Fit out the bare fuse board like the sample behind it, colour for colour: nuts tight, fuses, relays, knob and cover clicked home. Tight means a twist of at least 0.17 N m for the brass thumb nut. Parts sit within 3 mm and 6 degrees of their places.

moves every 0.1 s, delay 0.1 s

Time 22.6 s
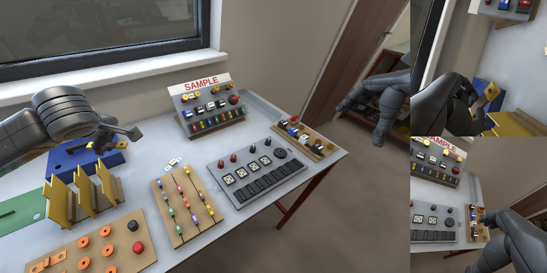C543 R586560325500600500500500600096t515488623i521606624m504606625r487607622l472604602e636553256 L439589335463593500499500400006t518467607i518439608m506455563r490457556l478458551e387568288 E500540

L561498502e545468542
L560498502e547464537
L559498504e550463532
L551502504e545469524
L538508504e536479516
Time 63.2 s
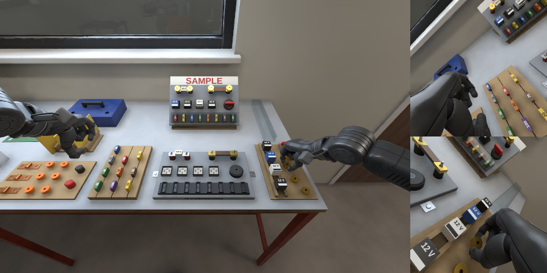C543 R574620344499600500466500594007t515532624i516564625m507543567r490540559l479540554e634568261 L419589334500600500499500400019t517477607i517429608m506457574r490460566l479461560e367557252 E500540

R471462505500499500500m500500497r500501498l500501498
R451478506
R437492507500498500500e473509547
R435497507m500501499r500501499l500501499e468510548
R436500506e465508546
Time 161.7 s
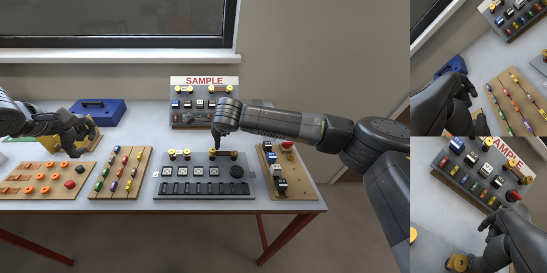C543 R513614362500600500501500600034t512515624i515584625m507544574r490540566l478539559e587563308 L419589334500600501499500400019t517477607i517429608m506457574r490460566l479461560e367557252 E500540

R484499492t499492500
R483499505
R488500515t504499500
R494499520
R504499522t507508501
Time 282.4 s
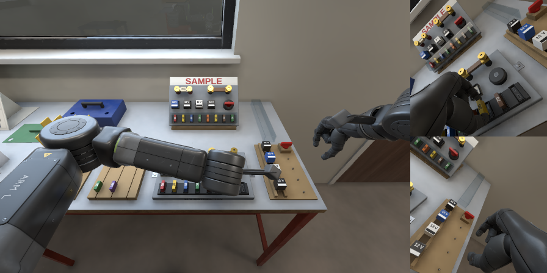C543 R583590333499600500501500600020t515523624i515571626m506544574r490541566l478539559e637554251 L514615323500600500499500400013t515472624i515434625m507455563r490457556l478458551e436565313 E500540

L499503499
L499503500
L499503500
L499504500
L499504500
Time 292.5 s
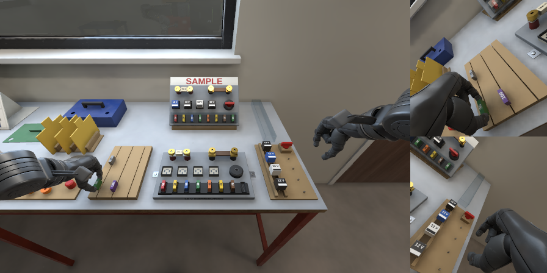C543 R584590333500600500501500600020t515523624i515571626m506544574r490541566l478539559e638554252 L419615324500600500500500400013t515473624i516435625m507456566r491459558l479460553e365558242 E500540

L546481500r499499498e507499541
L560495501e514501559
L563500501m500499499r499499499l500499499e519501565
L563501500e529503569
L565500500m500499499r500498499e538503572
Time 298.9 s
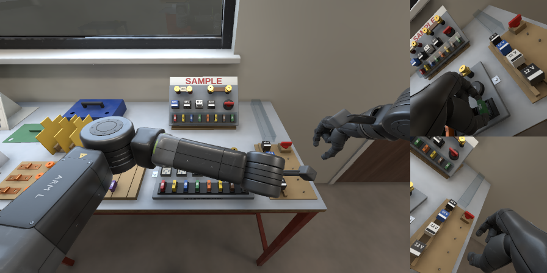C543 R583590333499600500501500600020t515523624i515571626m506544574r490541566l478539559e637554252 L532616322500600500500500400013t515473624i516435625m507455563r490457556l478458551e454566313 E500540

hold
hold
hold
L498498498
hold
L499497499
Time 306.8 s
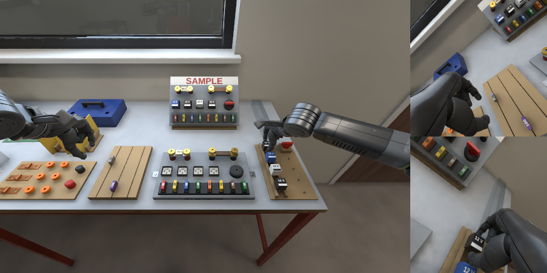C543 R562619365500600500501500600020t515523624i515571626m506544574r490541566l478539559e619563286 L419591334500600500500500400019t515477624i515429626m506457574r490460566l479461559e367555251 E500540

hold
Rt500506500i499494500
Rt500511500i500489500
Rt500505499i500495499r500500499
Rt502515495i503485495m500500498r500500497l501500498
Rt503527490i505473489m500500497
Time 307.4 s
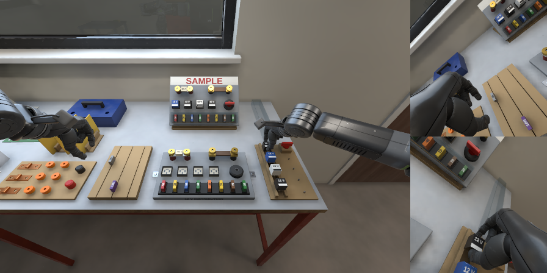C543 R562619365500600500501500600012t515528624i515566625m506544574r490541565l478539559e619563286 L419591334500600500500500400019t515477624i515429626m506457574r490460566l479461559e367555251 E500540

R500499500t504533486i505469486r500500497l501500497
Rt504532487i504469486m500500497r500500497
Rm500500497l501500498
R500495499m500500497r500500497l501500498
R500489499m500500497l500500498
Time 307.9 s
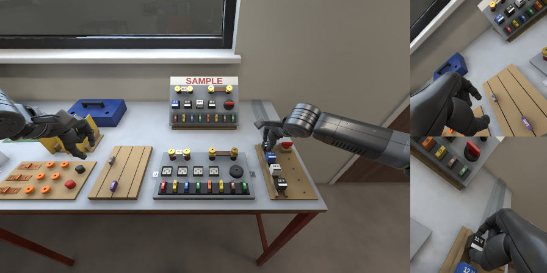C543 R562619366500600500501500600010t514529624i516566625m506544569r490540561l479539555e619563286 L419591334500600500500500400019t515477624i515429626m506457574r490460566l479461559e367555251 E500540

R499477498
R499464497t505531487m500500497r500501497l500500498
R489459495
R471466491m501500497l500501498e488484513
R453479486
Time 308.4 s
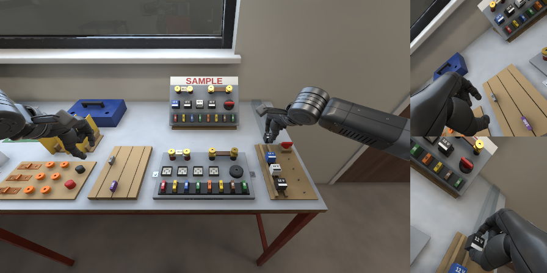C543 R557605364499600500501500600010t515529624i516566625m506544565r490541558l479540552e618558288 L419591334500600500500500400019t515477624i515429626m506457574r490460566l479461559e366555251 E500540

R444490482t505531487m500501498r500501498l500501499
R442497480
R443500479e468498526
R444499479r500501499l500501499e464496526
R445498479e462496525
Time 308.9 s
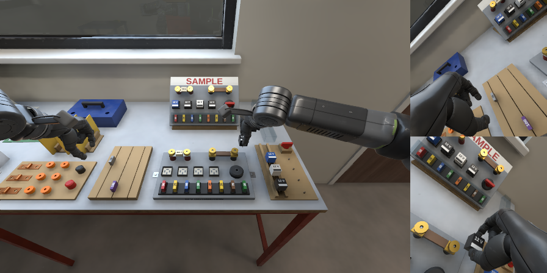C543 R530603355500600500501500600011t516529624i516566625m506545563r490542556l478541551e604556300 L419591334500600500500500400019t515477624i515429626m506457574r490460566l479461559e367555251 E500540

R445498479e458498524
R445499478e456499522
R444498478e452498520
R445499479e448499518
R445499480e447499515
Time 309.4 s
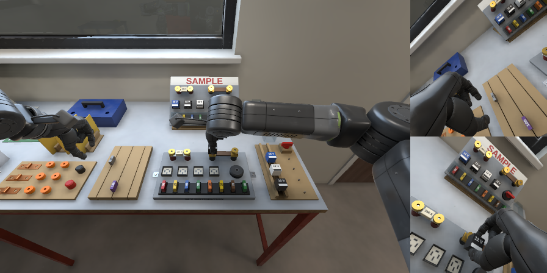C543 R503602345500600500501500600011t516529624i516566625m506545563r490543556l478542551e582555311 L419591334500600500500500400019t515477624i515429626m506457574r490460566l479461559e367555251 E500540

R445501480e446500512
R452504483
R465513487
R481518493
R494523497
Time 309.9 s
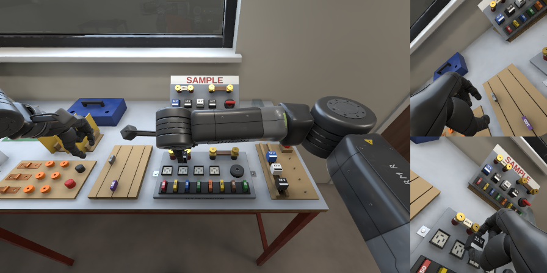C543 R483606338500600500501500600011t516529624i516566625m506545563r490543556l478542551e563556314 L419590333500600500500500400019t515477624i515429626m506457574r490460566l479461559e368555251 E500540

R501521499
R503515498
R501508498
hold
hold
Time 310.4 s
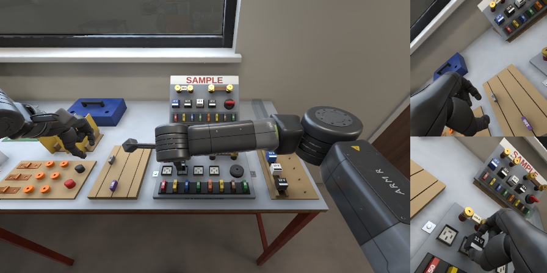C543 R483613338500600500501500600011t516529624i516566625m506545563r490543556l478542551e562561314 L419590333500600500500500400019t515477624i515429626m506457574r490460566l479461559e367555251 E500540

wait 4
R502499499
hold
R502498499
hold
hold
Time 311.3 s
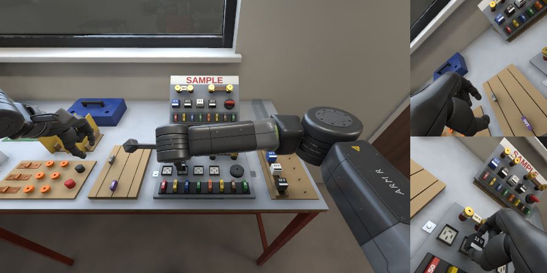C543 R483613338500600500501500600011t516529624i516566625m506545563r490543556l478542551e563561314 L419590333500600500500500400019t515477624i515429626m506457574r490460566l479461559e367555251 E500540

R502500499500499500500
R503501499
R503502499
R503502500
R502503500
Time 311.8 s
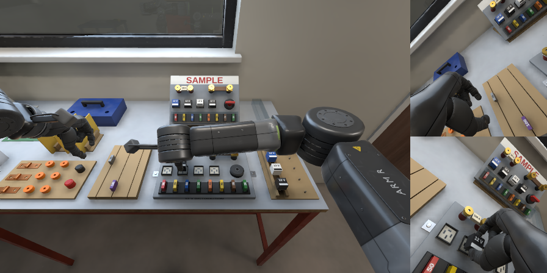C543 R483614338500600500500500600011t516529624i516566625m506545563r490543556l478542551e563561314 L419590333500600500500500400019t515477624i515429626m506457574r490460566l479461559e367555251 E500540

R501505500
R501505499
R501505499
R501506498
R501507498
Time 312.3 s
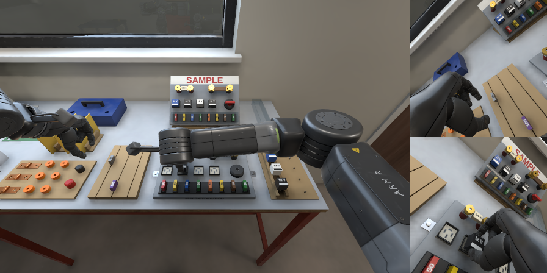C543 R484616338500600500500500600011t516529624i516566625m506545563r490543556l478542551e563563314 L419590333500600500500500400019t515477624i515429626m506457574r490460566l479461559e367555251 E500540

R501508499e498501499
R501509499500500499500
R502510499
R502513499
R502513499
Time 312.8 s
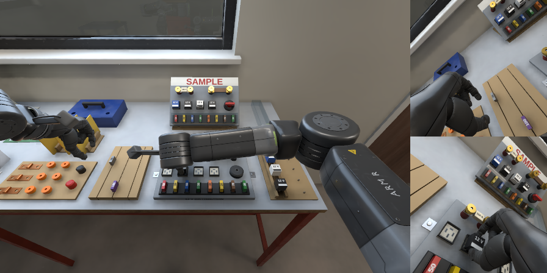C543 R483618339500600501500499600011t516529624i516566625m506545563r490543556l478542551e563564314 L419591334500600500500500400019t515477624i515429626m506457574r490460566l479461559e367555252 E500540

R502513499
R503515498
R501499501500500500500 L501500501
R501499501
hold
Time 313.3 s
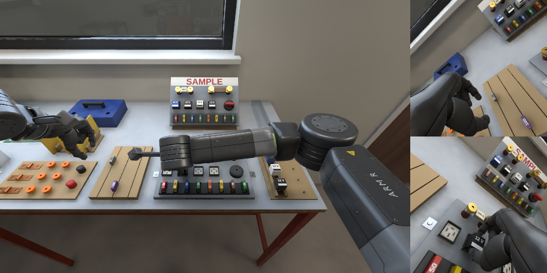C543 R483618339500600501500499600011t516529624i516566625m506545563r490543556l478542551e563564314 L419591334500600500500500400019t515477624i515429626m506457574r490460566l479461559e367555251 E500540

hold
hold
hold
Rt501518494i502482494
R501498501t500502500i500498500
R503489501t500499500i500501500
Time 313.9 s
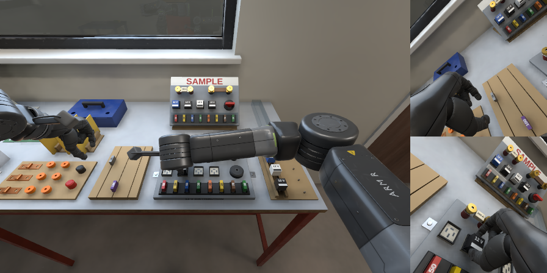C543 R483618339500600501500499600012t515528624i515566625m506545563r490543556l478542551e563564314 L419591334500600500500500400019t515477624i515429626m506457574r490460566l479461559e367555251 E500540

R509479501t501499500i501502500
R525476504t500499500i500502500
R542481507t500499499i500503500e540487495
R555490507499500500500t500495500i500504500m500499505r500500503l500499504e552491491
R559495507t500496500i500502500m500499506r500499504l500499503e555494487
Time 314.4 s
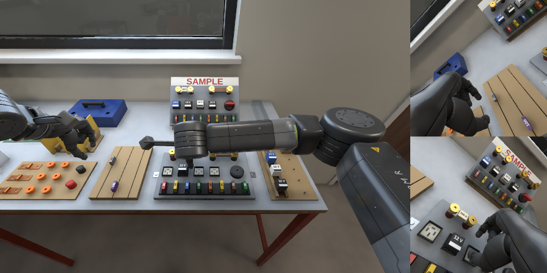C543 R497611341500600501500499600017t516525624i515569625m506545564r490543556l478541551e577559312 L419591334500600500500500400019t515477624i515429626m506457574r490460566l479461559e367555251 E500540

R559499508i500501500m500500506r500498507l501498506e555498483
R558498510t499499500m500500506r500499503l500500503e553498479
R557498510i499501500m500500502r500500502l500501503e550498476
R557499509m500500502r500500502l500500502e546499474
R556499508m500500502e545498471
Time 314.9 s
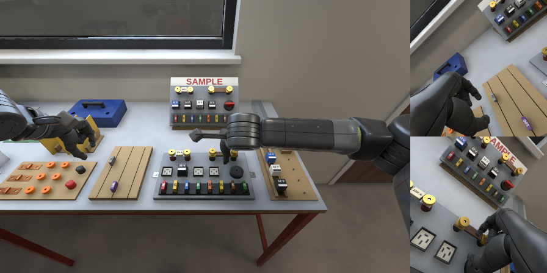C543 R524610346500600501500499600020t515522624i515571625m506544571r490541562l478541557e602558302 L419591334500600500500500400019t515477624i515429626m506457574r490460566l479461559e367555251 E500540

R555499508
R555499508m500500502r500500502l501500501
R556500507m500500502l501500501
R555500509r500500502
R552501510r500499501l500499501
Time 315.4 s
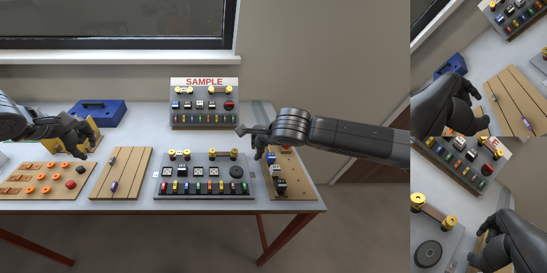C543 R550611350500600501500499600021t515522624i515572625m506543574r490541565l479540559e620559286 L419591334500600500500500400019t515477624i515429626m506457574r490460566l479461559e367555251 E500540

R540505509e518498478
R527509505
R513510502499500500500
R506509500
hold
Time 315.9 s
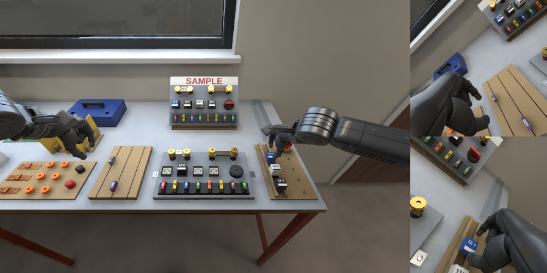C543 R562614353499600500500500600021t515522624i515572625m506543574r490540566l479539560e625559279 L419591334500600500500500400019t515477624i515429626m506457574r490460566l479461559e367555251 E500540

hold
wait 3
R499500500
hold
hold
hold
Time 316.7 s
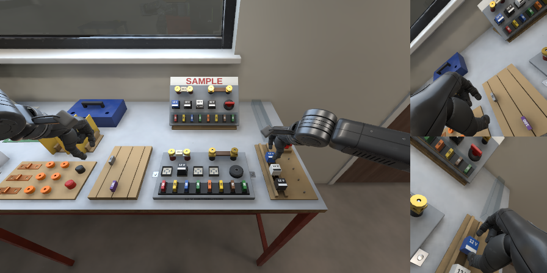C543 R562615353500600500500500600021t515522624i515572625m506543574r490540566l479539560e625559279 L419591334500600500500500400019t515477624i515429626m506457574r490460566l479461559e367555251 E500540

R500504499
R499509499
R499512499
R500510499
hold
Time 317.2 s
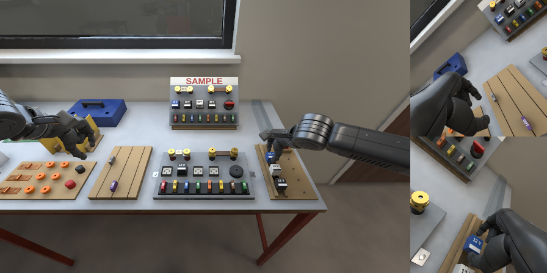C543 R562619352500600500500500600021t515522624i515572625m506543574r490540566l479539560e625561280 L419591334500600500500500400019t515477624i515429626m506457574r490460566l479461559e367555251 E500540

hold
hold
R501499500t500504500i500495500
Rt500510500i501490500
Rt500511500i501489500
Rt500502500i500497500
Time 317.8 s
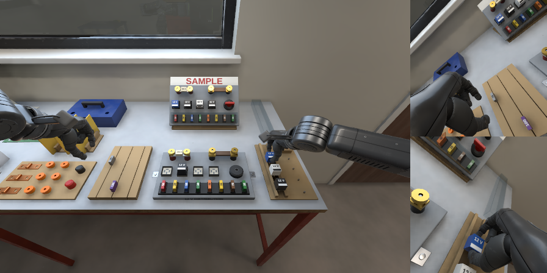C543 R562619352500600500500500600013t515527624i515566626m506543574r490540566l479539560e625561280 L419591334500600500500500400019t515477624i515429626m506457574r490460566l479461559e367555251 E500540

R500500500t501510497i502489496m500500498r500501499l500500499
Rt503522492i504477491m500500497r500500497l501500497
Rt503531487i505470486m500500497
Rm500500497r500500497l501501497
Rt503532487i504469486m500500497r500500497l501501497
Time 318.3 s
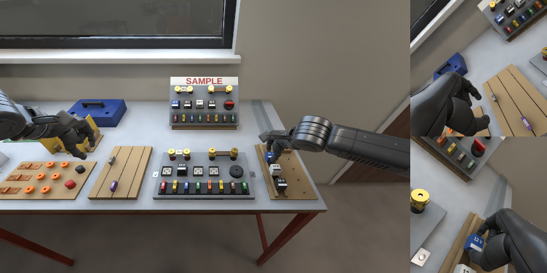C543 R562619353500600500500500600011t514529623i518565625m506544571r491540563l479539557e625561280 L419591334500600500500500400019t515477624i515429626m506457574r490460566l479461559e367555251 E500540

R501499499t504531488m500500497
R501495499t505531488m500500497r500500497l500500498
R502488499
R502476499t507532487m500500497r499501497l500500498
R501463499
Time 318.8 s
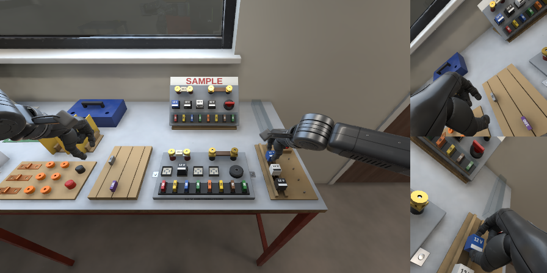C543 R562615352500600500500500600011t514528624i517565625m506544567r490540559l479540553e625560279 L419591334500600500500500400019t515477624i515429626m506457574r490460566l479461559e367555251 E500540

R490460498m500500497l500501498
R472467496e487485517
R455481493m500501498r500501499e477488528
R447492492
R443498492m500501499r500501499l500501499
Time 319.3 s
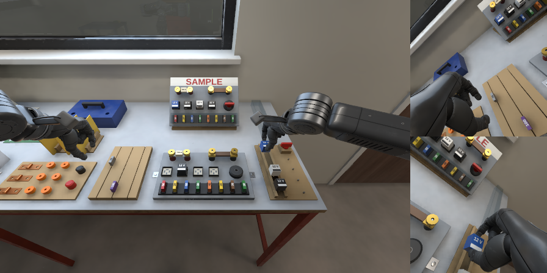C543 R548603351500600500500500600011t515528624i517565625m506545563r490541557l478541552e618554288 L419591334500600500500500400019t515477624i515429626m506457574r490460566l479461559e367555251 E500540

R442500491
R441499491e457498535
R441500490e453497533
R440500490e449497531
R439499490e446499528
